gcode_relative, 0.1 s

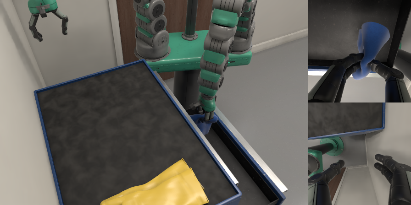R 288 -607 1142, 0 0 -100, 24 -97 0, 72, tips 0 -45 145, 12 44 146, -12 44 147. L 429 -25 734, 0 0 -100, -95 -30 0, 4, tips 0 24 144, 12 4 144, -12 2 145. Camera 1219 -329 1689, -69 7 -72, 12 99 -2

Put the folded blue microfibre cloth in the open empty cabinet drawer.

T2 G91 G1 X0.1 Y-2.7 Z-7.8 A0.0 B0.0 C0.0 S0.0
